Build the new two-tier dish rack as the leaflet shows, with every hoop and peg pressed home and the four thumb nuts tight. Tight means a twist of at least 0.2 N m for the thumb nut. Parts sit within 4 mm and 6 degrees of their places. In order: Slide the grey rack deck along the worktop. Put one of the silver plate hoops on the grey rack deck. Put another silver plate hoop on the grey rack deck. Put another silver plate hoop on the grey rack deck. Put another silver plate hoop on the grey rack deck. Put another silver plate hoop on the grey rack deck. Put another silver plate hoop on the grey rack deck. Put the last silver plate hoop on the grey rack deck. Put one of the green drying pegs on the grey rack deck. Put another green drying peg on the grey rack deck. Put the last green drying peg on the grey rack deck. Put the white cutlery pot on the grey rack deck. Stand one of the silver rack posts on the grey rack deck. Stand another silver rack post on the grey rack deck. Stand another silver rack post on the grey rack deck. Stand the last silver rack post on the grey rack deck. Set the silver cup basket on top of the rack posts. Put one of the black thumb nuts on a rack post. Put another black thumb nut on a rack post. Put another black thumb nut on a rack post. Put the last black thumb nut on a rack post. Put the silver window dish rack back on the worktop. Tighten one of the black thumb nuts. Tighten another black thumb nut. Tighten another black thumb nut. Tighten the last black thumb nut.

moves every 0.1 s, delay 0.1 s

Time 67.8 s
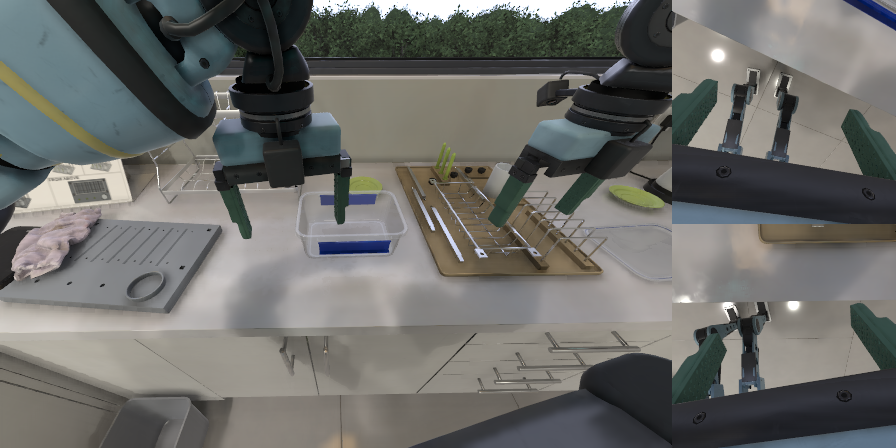C542 R572553314500600500597500523110e628498260 L487550306500600500597500523110e420524280 E487542

hold
E509500
E531501
E563501
E596502
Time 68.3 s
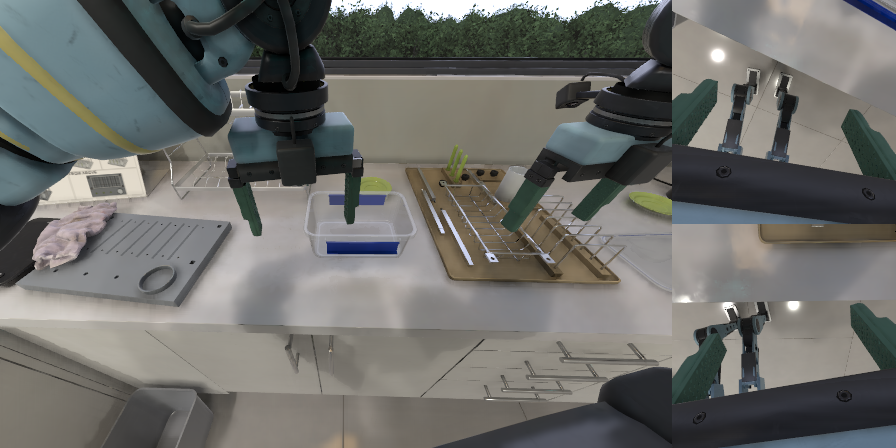C542 R578553309500600500599500516110e630498251 L493550307500600500599500516110e424524286 E491542

E622502
E637502
E640502
E629502
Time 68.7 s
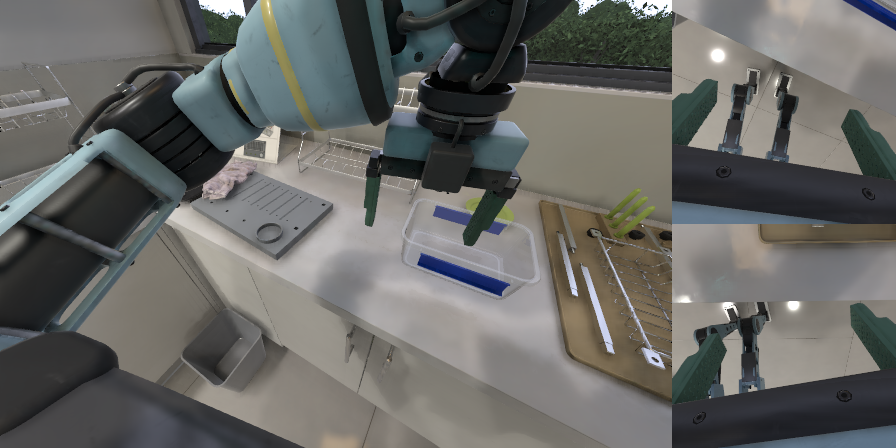C543 R607553259500600500593500464110e623498183 L532550300500600500593500464110e462524317 E521542

E606502
E574502
hold
hold
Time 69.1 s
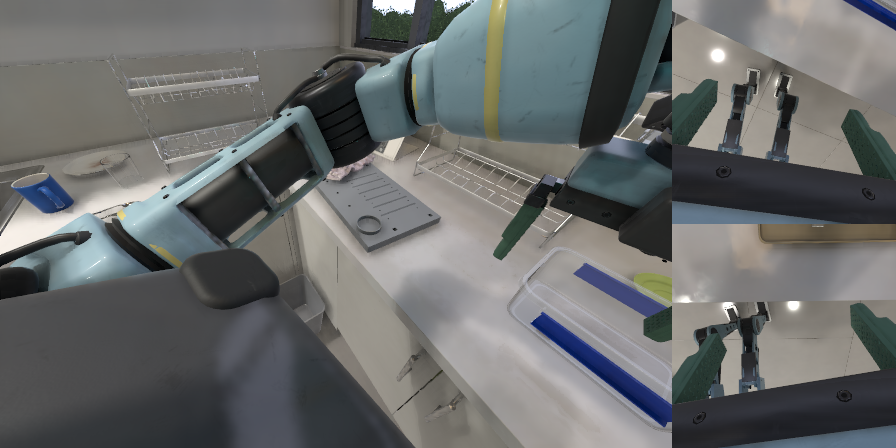C543 R609553210500600500568500427110e591498135 L560550280500600500568500427110e504524325 E547543

hold
hold
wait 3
R500498500 L500497500
R500490500e497489499 L500490500e501496498
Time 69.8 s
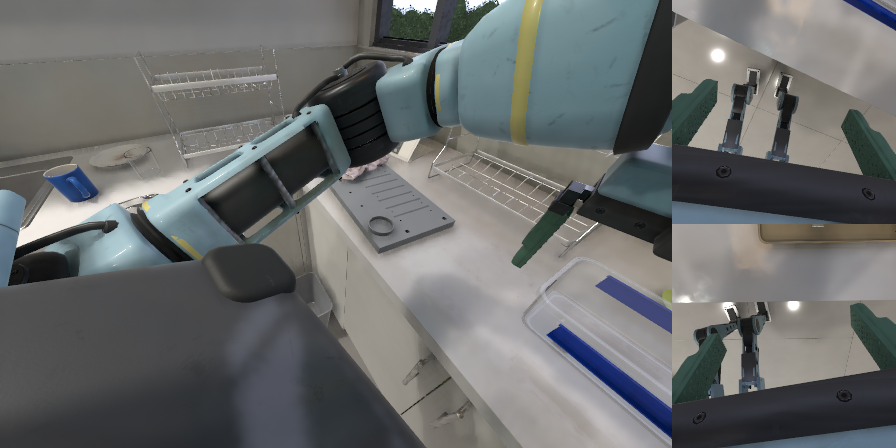C543 R609553206500600500566500425110e587498132 L561550278500600500566500425110e507524325 E549543

R499481499501500499500e495478499 L499481499501500499500e501489496
R499475500e494472499 L499475499e499482495
R499475500e495472501 L499475500e498480495
R500479500e496473502 L500479501e498481496
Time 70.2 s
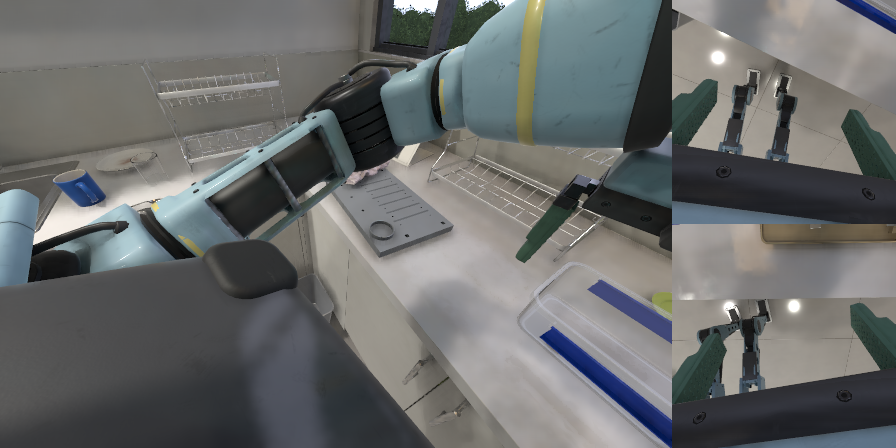C543 R610552208501600501566500425110e587497133 L563549279501600501566500425110e509525325 E549543

R501487500e498476503 L501487501e497485497
R501497501499500501500 L501498501499500501500
hold
hold
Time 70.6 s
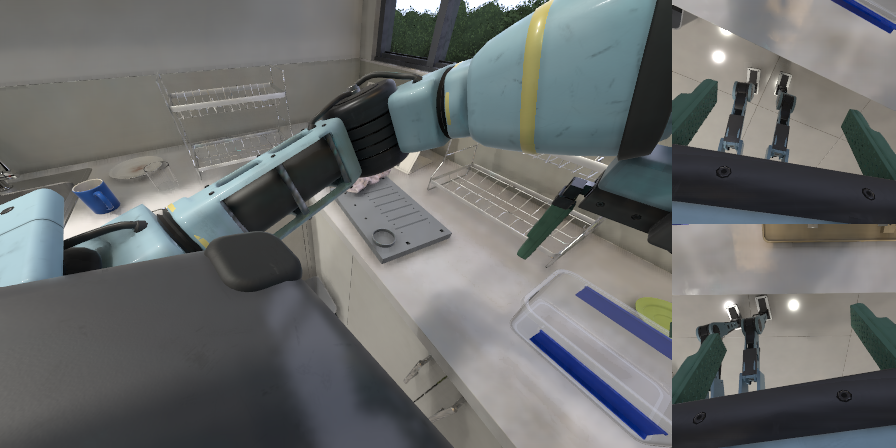C543 R614555211501600500566500425110e589496137 L566552282500600500566500425110e511528326 E549543

hold
R500499499 L500499499
hold
B505503501
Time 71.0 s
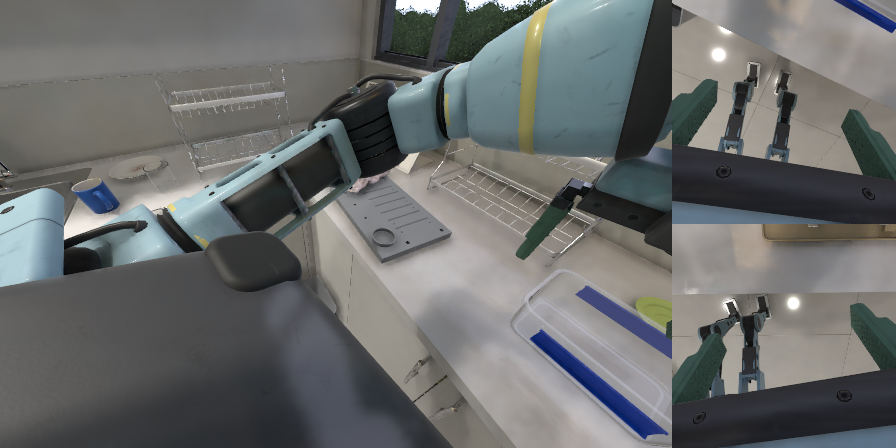C543 R613555210500600500566500425110e589496137 L566552282500600500566500425110e511529326 E549543

B516509504
B528516507
B538522509
B545527511
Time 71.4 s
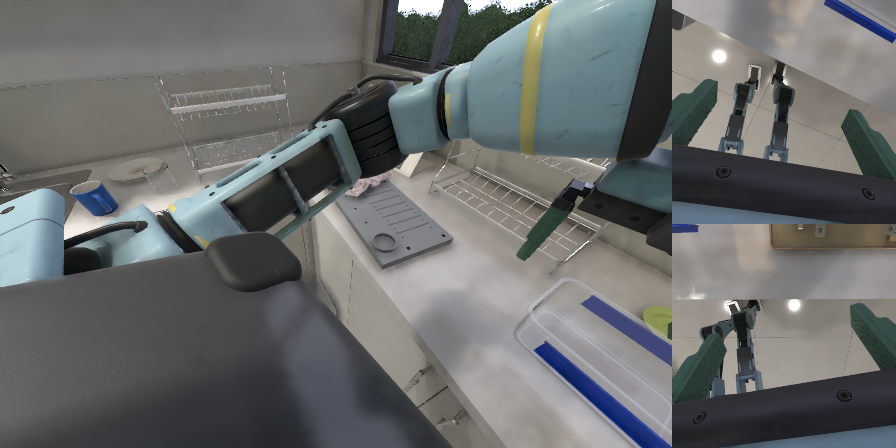C543 R614555210500600500566500425110e590496138 L566552282500600501566500425110e512529327 E549543

R500500502 B550530512
B551530513
B550530513
B547528512
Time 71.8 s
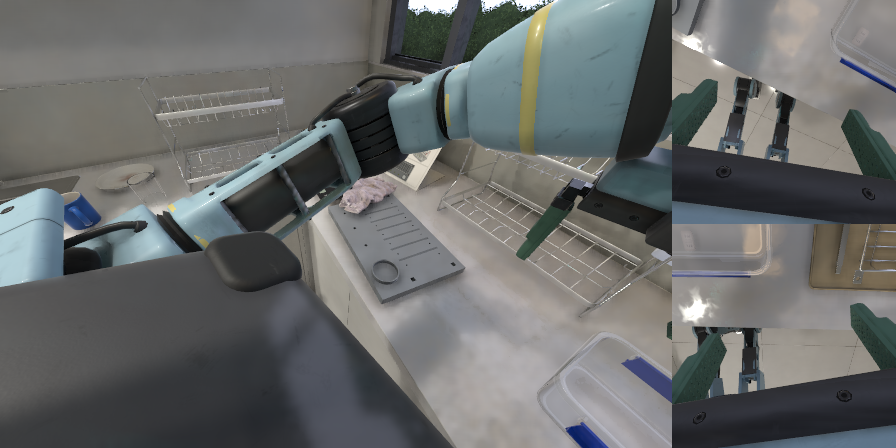C543 R613555210500600500566500425110e589496137 L566552282500600500566500425110e511528326 E549543

B541524510
B531518508
B520512505
B509505502
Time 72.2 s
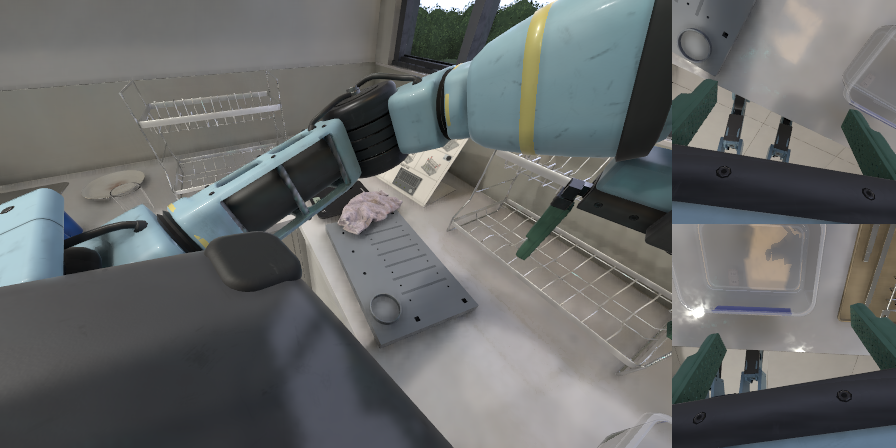C543 R613555210500600499566500425110e589496137 L566552281500600500566500425110e511528326 E549543

hold
hold
hold
hold
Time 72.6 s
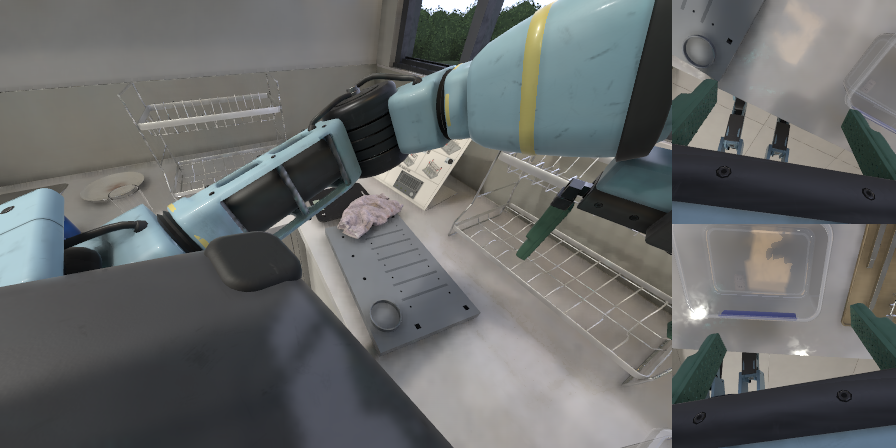C543 R613555210500600500566500425110e589496138 L566552282500600500566500425110e511529326 E549543

hold
hold
hold
hold
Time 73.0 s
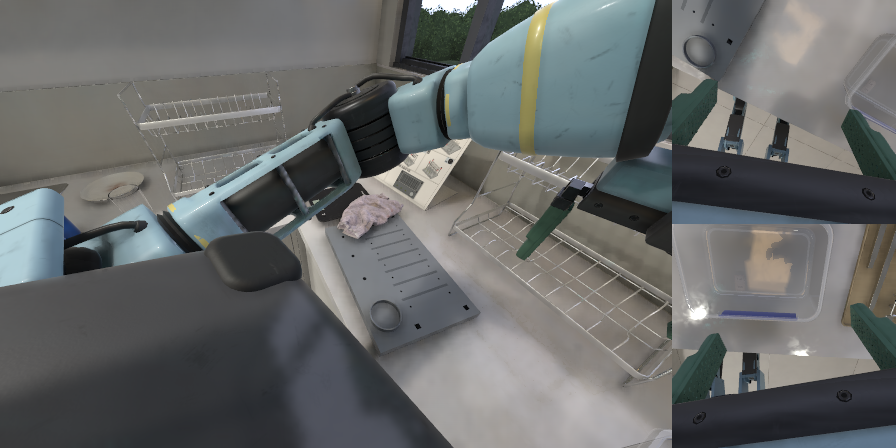C543 R613555210500600500566500425110e589496137 L566552282500600500566500425110e511528326 E549543

L500500500
L500501499498499500500
L500501496496498500500
L500502493495497500500e498499502
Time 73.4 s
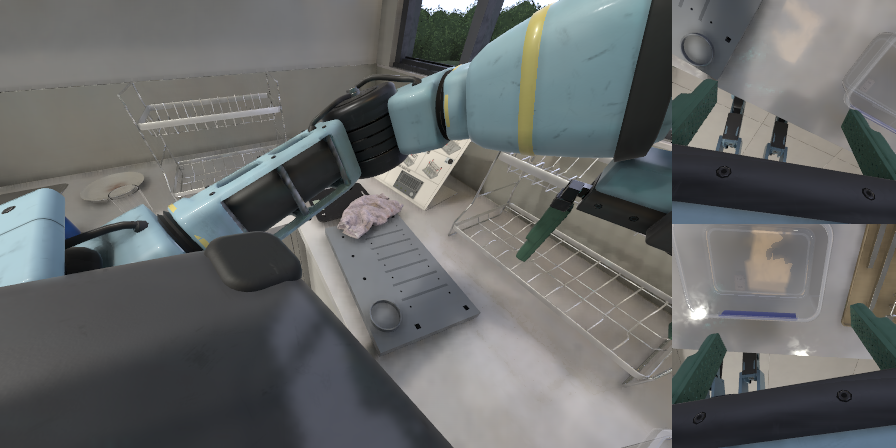C543 R613555210500600500566500425110e589496137 L566552281500600498567498426110e511529326 E549543

L499502491493496501500e497499503
L499501489491495501500e496501504
L499501487488493501500e496503505
L499501484486492502500e495504506
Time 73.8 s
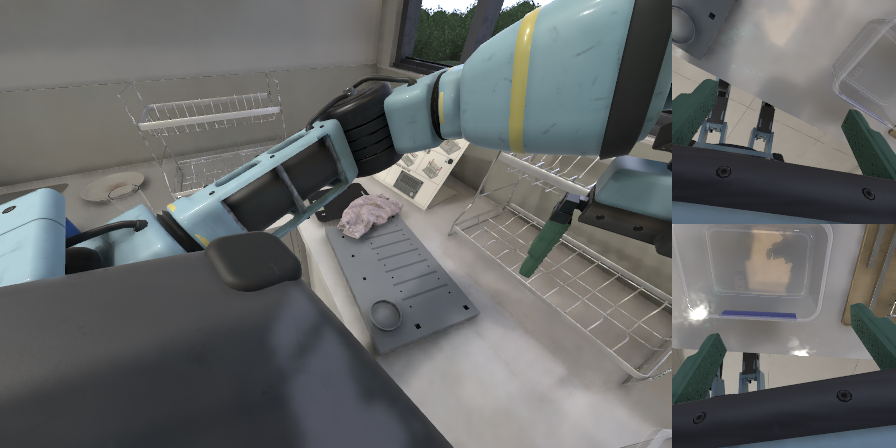C543 R613555210500600500566500425110e589496137 L566553277500599486572490431110e510529327 E549543

L498500482484491503500e496506506
L498496480483489504500e494505507
L499494479481487505500e494505507
L499490478478485507500e493507508
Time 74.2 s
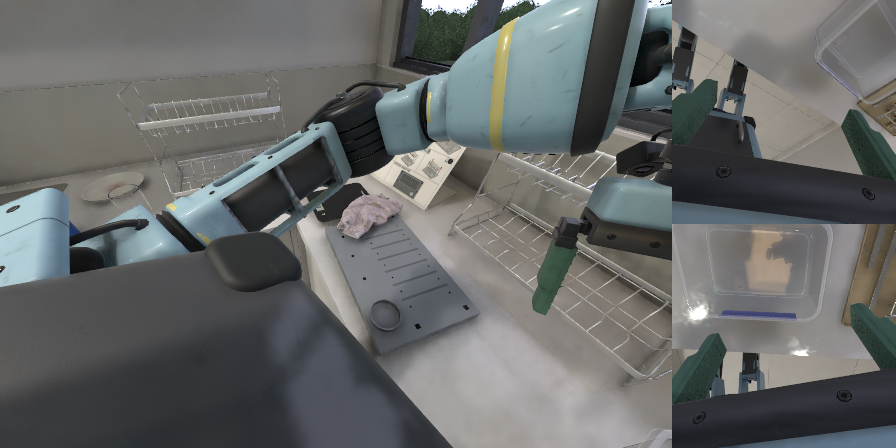C543 R613555210500600500566500425110e589496137 L565552268499592462582479447110e508531330 E549543

L499486478476484509500e491505509
L501482479475483511500e491506509
L503477481474481513500e491508509
L504473484472480516500e488508511
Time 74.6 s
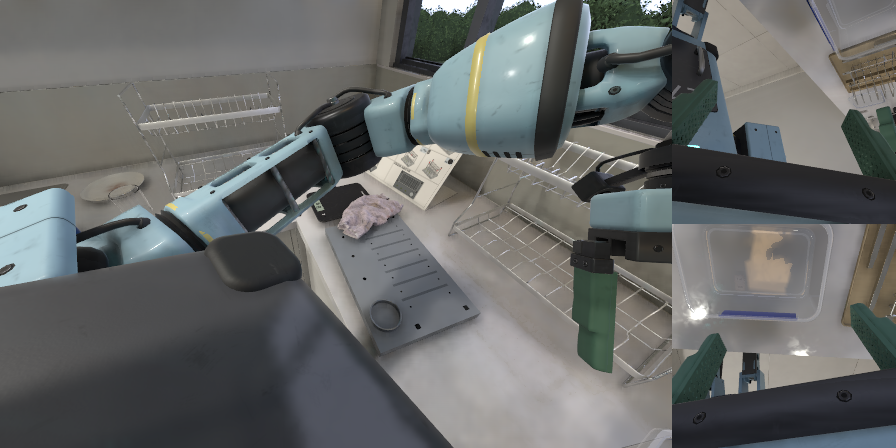C543 R613555210500600500566500425110e589496137 L565545259500572431595479479110e504533333 E549543

L506468488470479519500e489507510
L510465494469479522500e488509510
L514462500467479524500e487509510
L519461508466479527500e487510510
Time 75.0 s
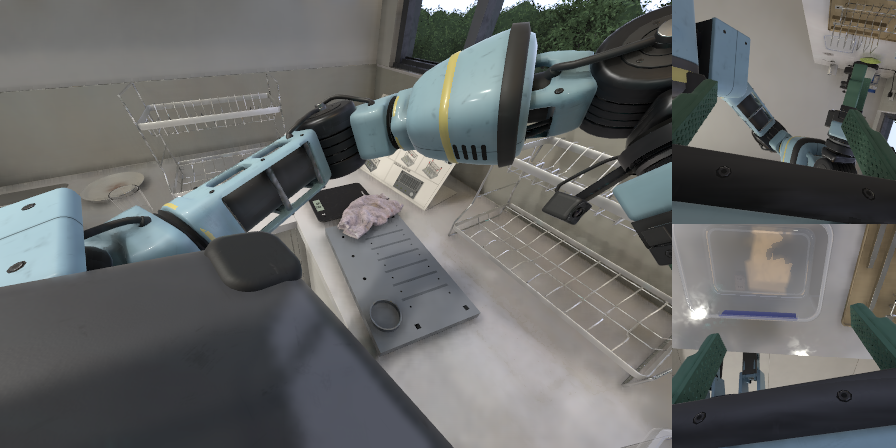C543 R613555210500600500566500425110e589496137 L569530255510536407599509514110e499537338 E549543

L523461518465479529500e486510510
L527464527463479532500e483510511
L529468536461480534500e484510510
L532476546460481535500e483511510
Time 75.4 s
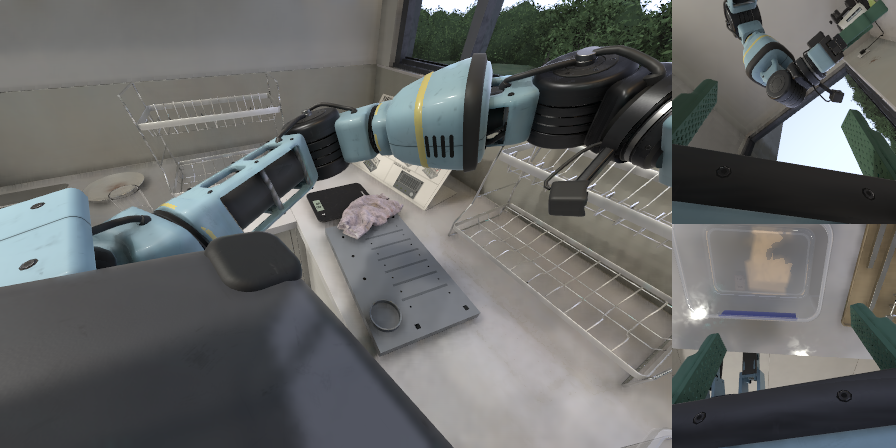C543 R613555210500600500566500425110e589496137 L579514264535493406574564523110e493540342 E549543

L534484555459482536500e483510509
L533495561457483536500e484510508
L531506566455483536500
L528520571454483537500
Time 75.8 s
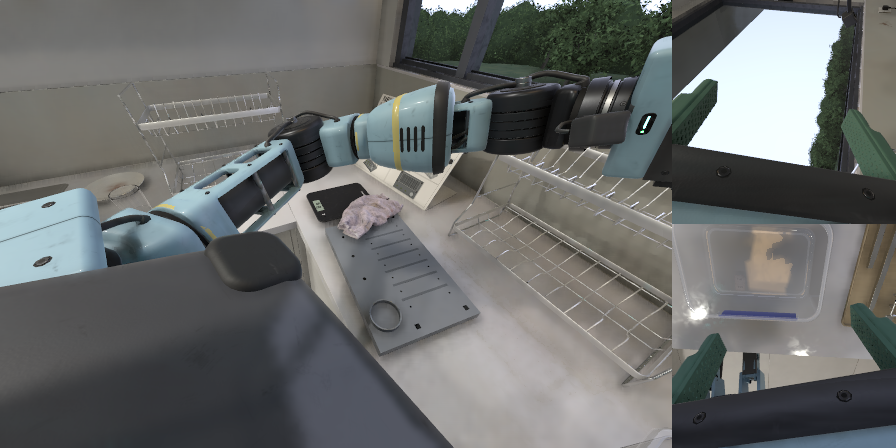C543 R613555210500600500566500425110e589496137 L594509289569469434525595482110e486544346 E549543

L523532572454484537500
L516543569453484536500
L508550564454483534500
L498549557460482531500
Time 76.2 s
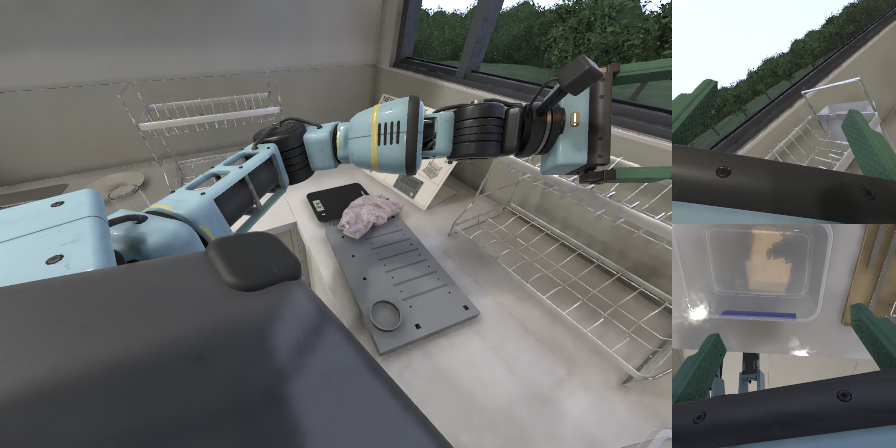C543 R613555210500600500566500425110e589496137 L603527323597488478488554417110e475548350 E549543

L489535550469481526500
L482519546476480522500
L479516551478478520500e486485503
L478525562475474519500e489490502
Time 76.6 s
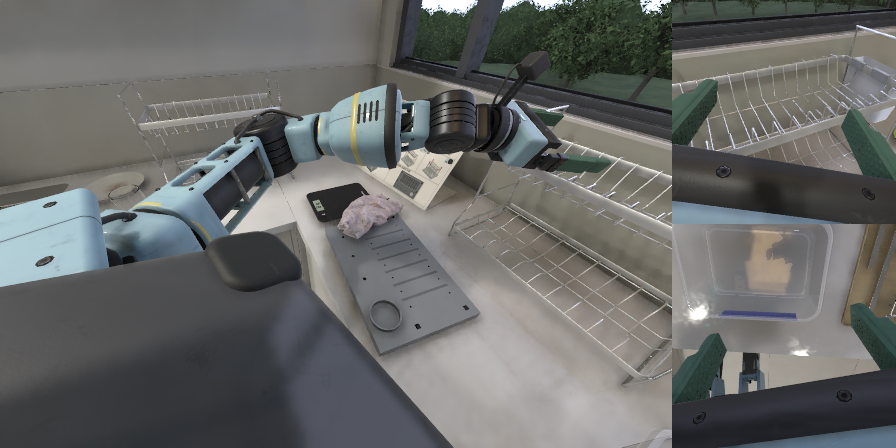C543 R613555210500600500566500425110e589496137 L597538342599516504501517401110e469545352 E549543

L476538570471470518500e494497501
L471547569468468516500e495503501
L465549562468467515500
L459548553469467514500
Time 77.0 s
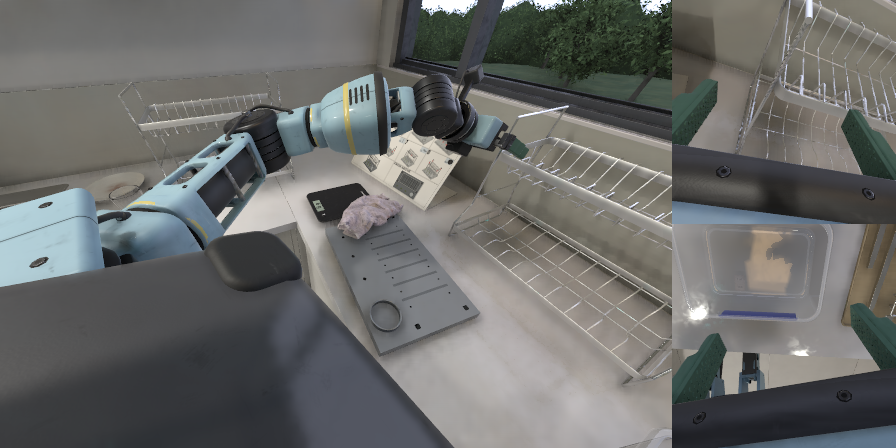C543 R613555210500600500566500425110e589496137 L585556372581549531546478414110e465543353 E549543

L456543543471468513500
L454541535474469512500
L454538526476470512500
L455533519477471511500
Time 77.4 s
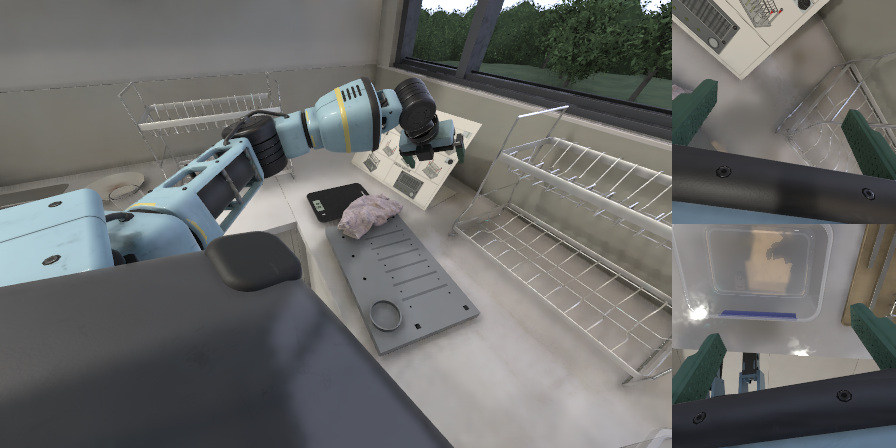C543 R613555210500600500566500425110e589496137 L566575390552577536584462461110e463546353 E549543

L457528514479473510500
L459525509481475510500
L461521505483477510500
L465517502485480509500
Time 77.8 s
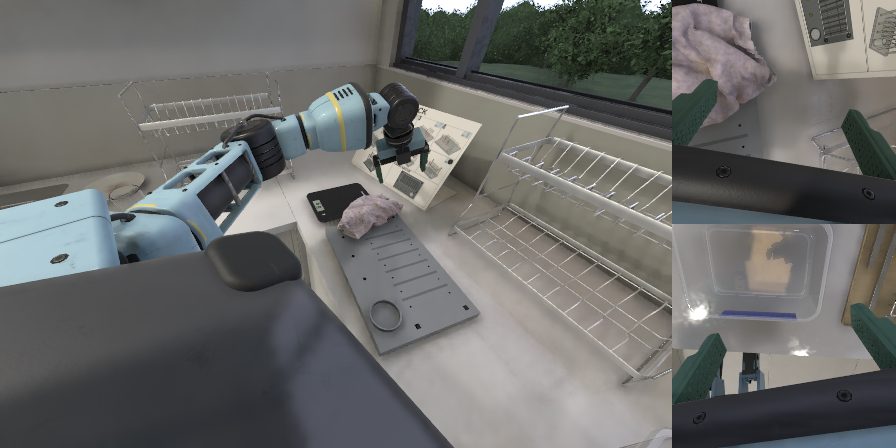C543 R613555210500600500566500425110e589496137 L547587395526593525595471509110e462548353 E549543

L469514500487482509500
L472511499489484508500
L476509498490486507500
L480507497492488506500
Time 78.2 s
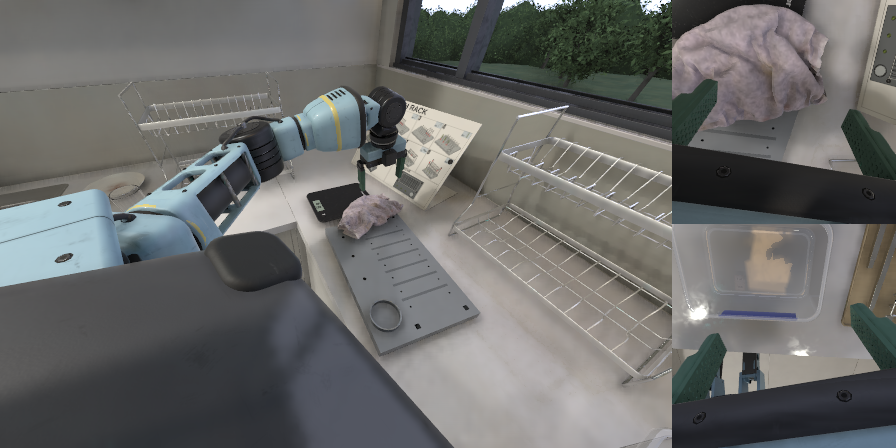C543 R613555210500600500566500425110e589496137 L533593395509599510591488539110e461549353 E549543

L484506497493490505500
L487504498495492504500
L491502498496495503500
L495501499497497502500
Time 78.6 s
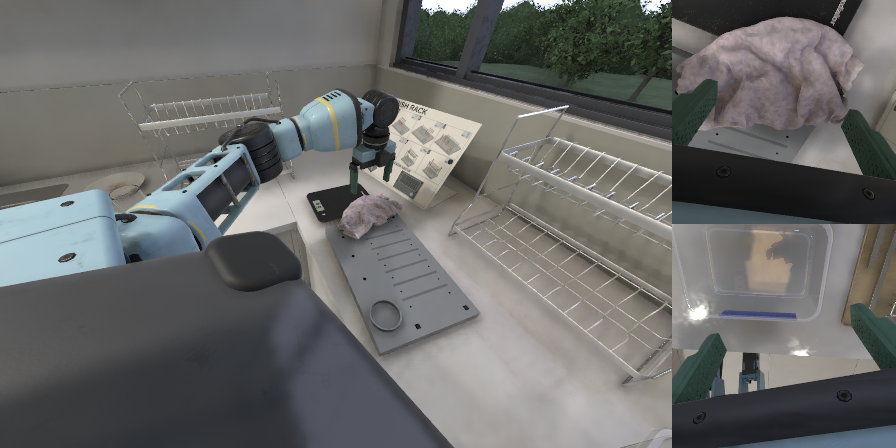C543 R613555210500600500566500425110e589496137 L526595394501600502585498552110e460549353 E549543

hold
L500500500
hold
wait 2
L499500500501500500500
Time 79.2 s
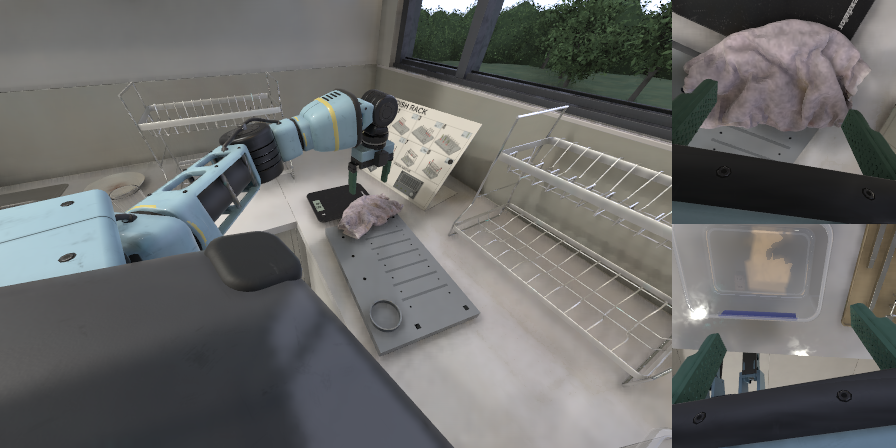C543 R613555210500600500566500425110e589496137 L525595394500600500584500554110e461549353 E549543

hold
hold
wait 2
R501500499
R503499496500501500500
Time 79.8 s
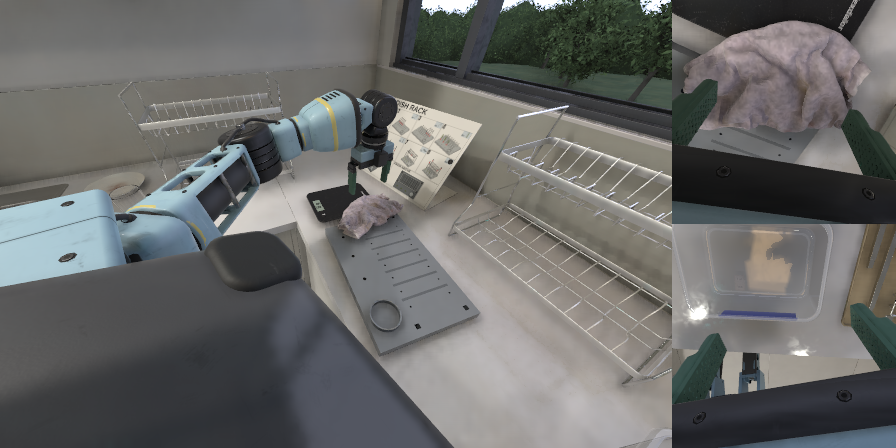C543 R613555210500600500566500425110e589496137 L525595394500600500584500554110e460550353 E549543

R504498493501502500500
R505498491501503499500
R507498488501504499500e495504490
R509498486502505499500e494505488
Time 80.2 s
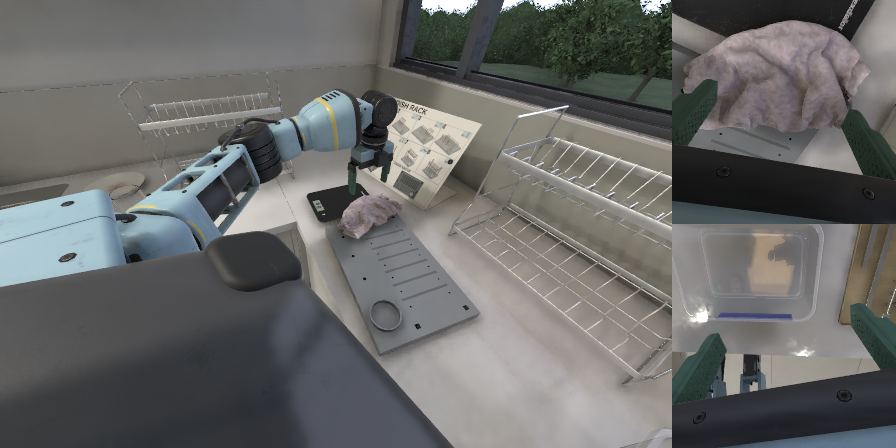C543 R615554207501600501563500422110e589498135 L525595394500600500584500554110e460549353 E549543

R509498484502505499500e494507486
R510498482502505500500e495509485
R510499480502506500500e495512483
R510500479503506500500e494513482
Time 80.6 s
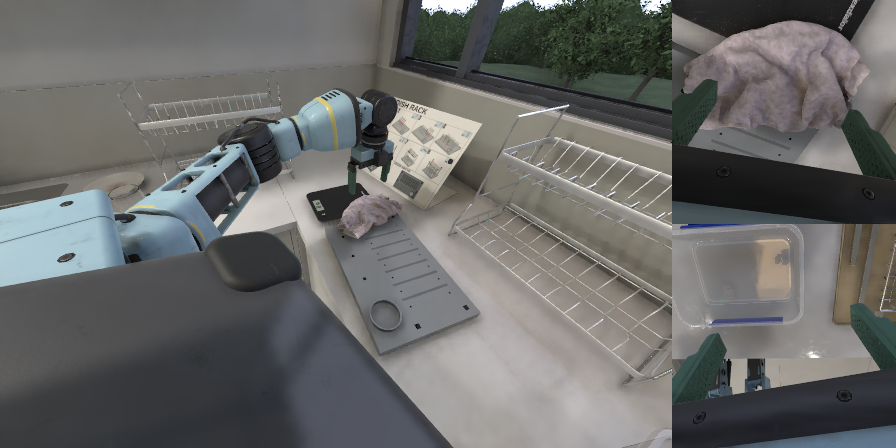C543 R620553199501600504557503418110e586501128 L525595394500600500584500554110e460549353 E549543

R510502479503506500500e494515482
R510504479503506501500e496518483
R509506479503506501500e497520484
R508508481503505501500
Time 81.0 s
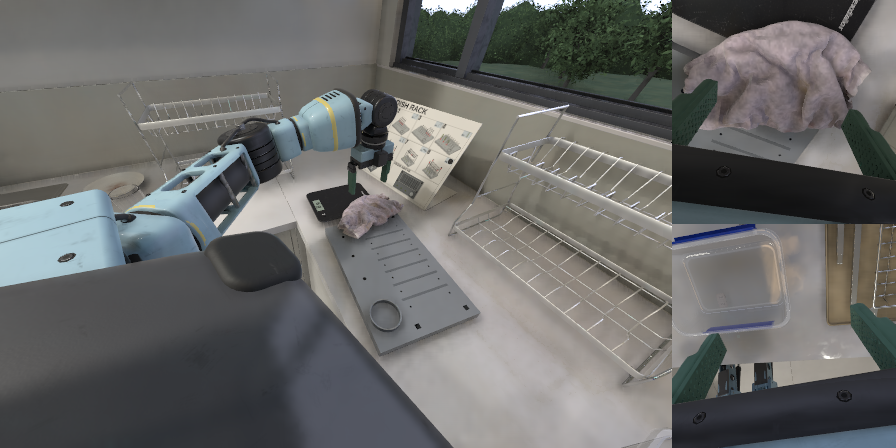C543 R625555189501599510548508412110e584511118 L525595394500600500584500554110e460549353 E549543

R507510483503505502500
R507511485503504503500e501525489
R506513488503503503500e503529490
R505515491503502503500e504527493
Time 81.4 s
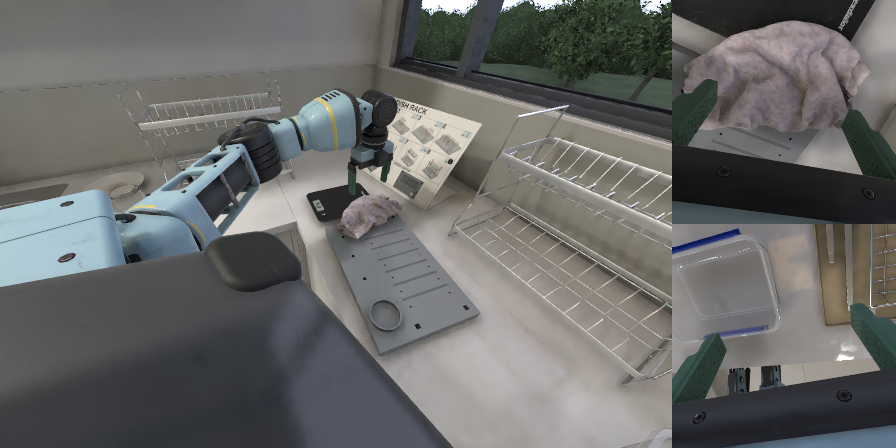C543 R627559183499599515542514410110e583518114 L525595394500600500584500554110e460549353 E549543

R505515494503501503500e505526496
R504516499503500503500e508526500
R504516503502499503500e510527502
R504514506501498503500e512525505
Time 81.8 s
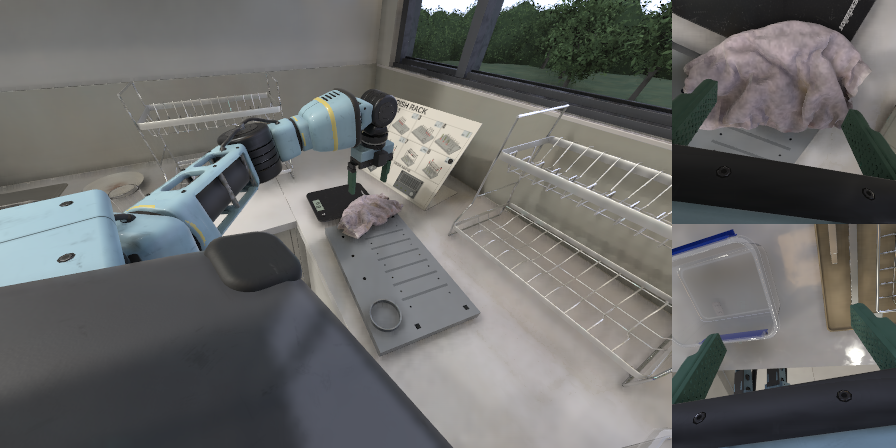C543 R629566181494598520540521411110e586530112 L525595394500600500584500554110e460549353 E549543

R504513509501497503500e513521508
R503512513500496502500e514519511
R502510515499496501500
R503508516499495500500e516515514
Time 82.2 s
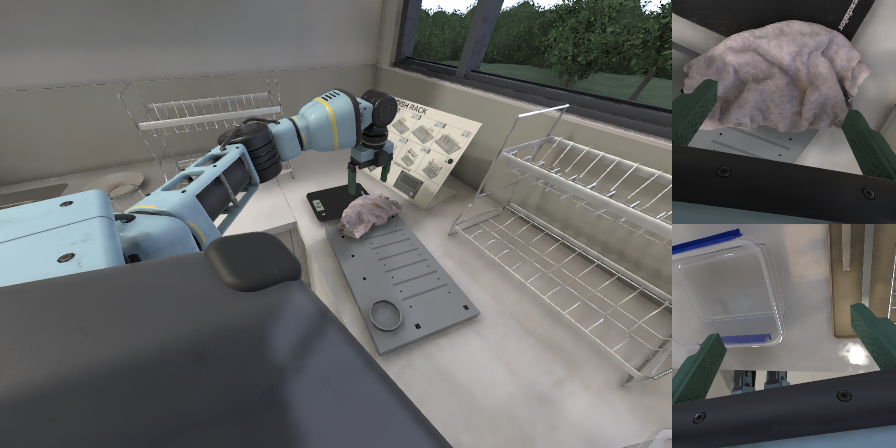C543 R631571186489597520544523413110e591540115 L525595394500600500584500554110e460549353 E549543

R503506517498494500500e515510516 Le500498500
R503504518498495499500e515506517
R503501520497494498500e517503519
R503499519497494498500e515501519
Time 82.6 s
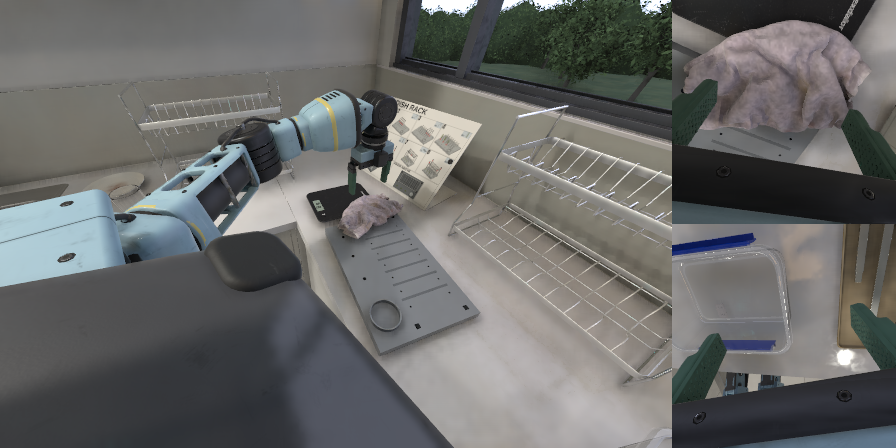C543 R632574193489598517551520416110e598546122 L525595394500600500584500554110e460549353 E549543

R502498516496495498500e512500516
R502497515496495497500e511498516
R503495514496495497500e510496515
R503495512496496497500e509495514
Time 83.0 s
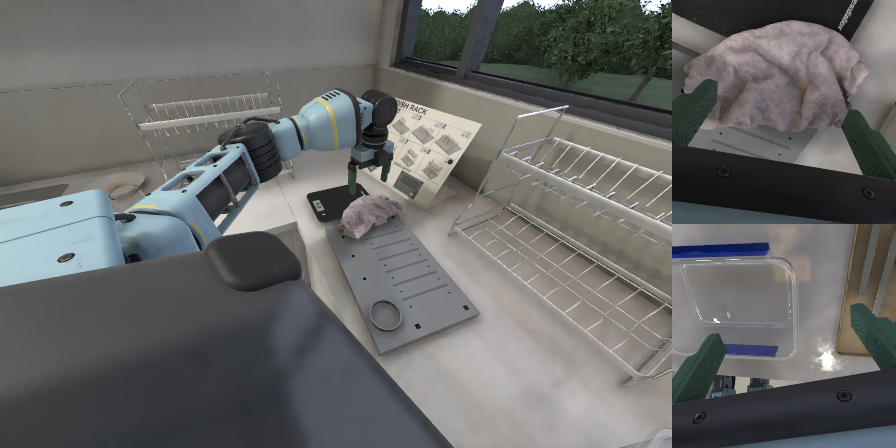C543 R633573201491599510558513420110e604545130 L525595394500600501584500554110e460549353 E549543

R502494511496496496500e508494514
R502494510497497496500e506493511
R502494509497497497500e505493510
R502495507497498498500e505494510
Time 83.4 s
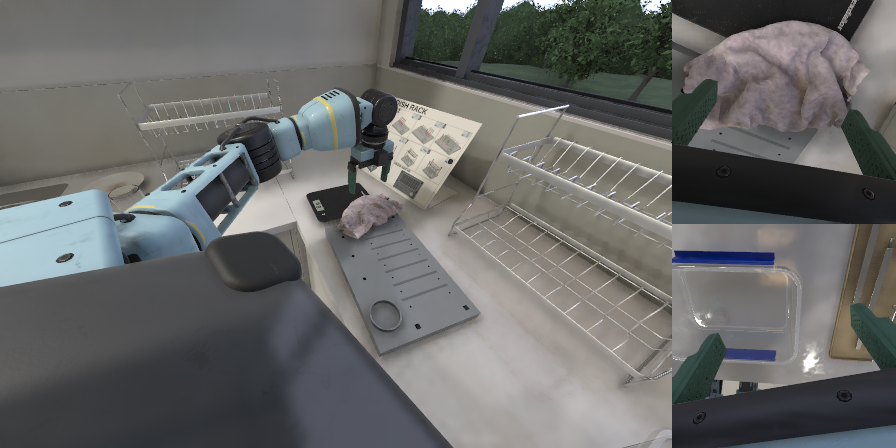C543 R634570206497600503564505423110e608542137 L525595394500600500584500554110e460549353 E549543

R502495506498498497500e503495507
R501497503498499498500e502497504
R500497502498499499500e502495505
R500498502
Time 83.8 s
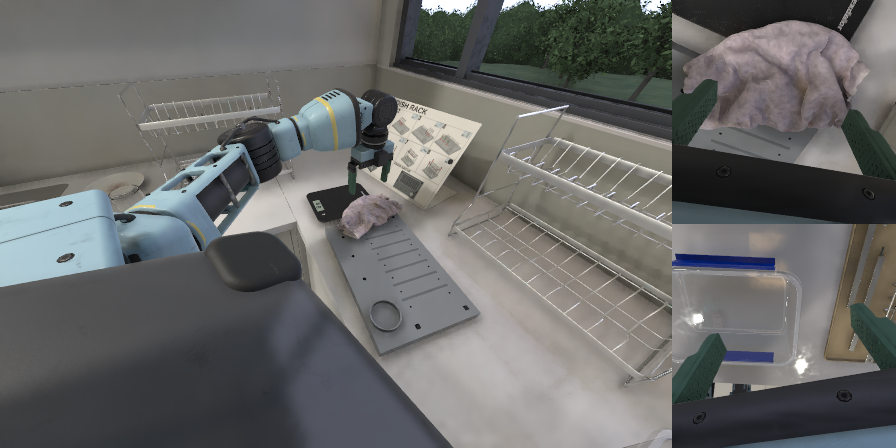C543 R635568207499600500565501424110e609540139 L525595394500600500584500554110e460549353 E549543

R501498501500500499500 L500499500500500499500
R500501500
hold
hold
